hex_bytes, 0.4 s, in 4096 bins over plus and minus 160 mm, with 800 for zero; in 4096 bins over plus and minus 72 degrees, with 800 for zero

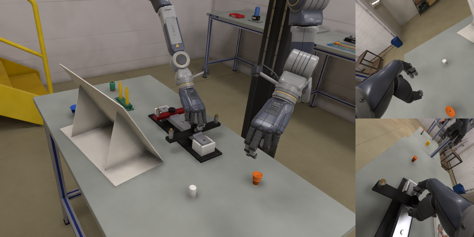R 89 554 924, 0 100 0, 47 0 -88, 37, tips 15 21 124, 24 73 125, 6 73 125, -10 40 66, -21 39 59. L 233 439 627, 0 100 0, 68 0 74, 44, tips 15 -17 124, 23 -76 126, 6 -76 125, -10 -40 66, -21 -39 59. Base. Camera 635, 2 50 87, 100 -5 0

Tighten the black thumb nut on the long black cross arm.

80F81E7FD7F88032889D38008008008008008008008008008008008008008008007F87FE803800800800892800800800800800800800800800800800800800800800800800800
